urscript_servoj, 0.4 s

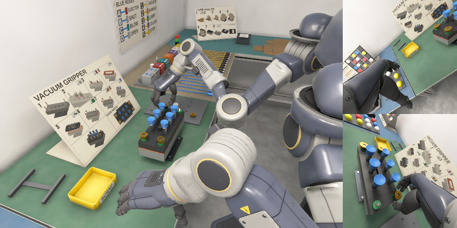R joints -46 63 70 95 -25 -103 -74, 527 -105 936, 0 0 -100, 70 72 0, 35, tips 15 22 124, 24 73 125, 6 71 125, -10 40 64, -22 39 58. L joints -74 -65 113 130 74 -87 14, 335 357 999, 0 0 -100, -100 0 0, 96, tips 15 12 123, 21 -106 124, 4 -106 125, -13 -107 122, -28 -104 102. Torso joints 556. Base. Camera 210 572 1411, 32 -75 -57, -92 -40 0
servoj([-0.7967, 1.1016, 1.2266, 1.6498, -0.4334, -1.7914, -1.2922]) # right
rq_move(161) # right
set_thumb([0.015, 0.022, 0.124]) # right
set_index([0.024, 0.073, 0.125]) # right
set_middle([0.006, 0.071, 0.125]) # right
set_ring([-0.010, 0.040, 0.064]) # right
set_little([-0.022, 0.039, 0.058]) # right
servoj([-1.2835, -1.1328, 1.9750, 2.2761, 1.2861, -1.5248, 0.2468]) # left
rq_move(0) # left
set_thumb([0.015, 0.012, 0.123]) # left
set_index([0.021, -0.106, 0.124]) # left
set_middle([0.004, -0.106, 0.125]) # left
set_ring([-0.013, -0.107, 0.122]) # left
set_little([-0.028, -0.104, 0.102]) # left
set_torso([0.556])
set_base([0.000, 0.000, 0.0000])

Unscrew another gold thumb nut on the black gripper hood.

servoj([-1.0964, 1.0790, 1.2738, 1.7860, -0.7880, -1.3740, -0.5302]) # right
rq_move(160) # right
set_middle([0.007, 0.072, 0.125]) # right
set_ring([-0.010, 0.040, 0.066]) # right
set_little([-0.022, 0.039, 0.059]) # right
servoj([-1.2867, -1.1351, 1.9765, 2.2756, 1.2869, -1.5257, 0.2497]) # left
